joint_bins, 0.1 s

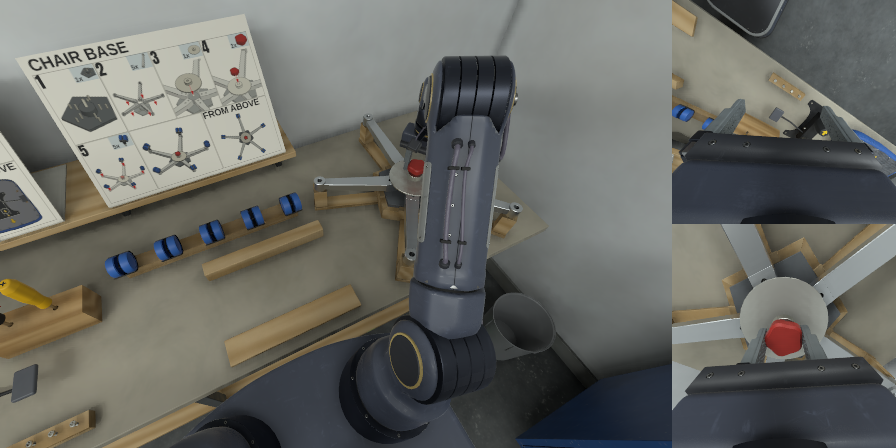R joints 11 41 -34 73 6 59 15, 490 -493 898, 0 0 -100, 80 60 0, 47. L joints -21 -26 -36 110 -35 87 16, 228 424 1083, 0 0 -100, -48 88 0, 110. Torso joints 505. Base. Camera 37 -30 1507, 51 -24 -82, -43 -90 0

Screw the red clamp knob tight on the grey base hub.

123 131 118 128 136 129 168 87 128 128 128 128 128 128 128 255 128 128 128 128
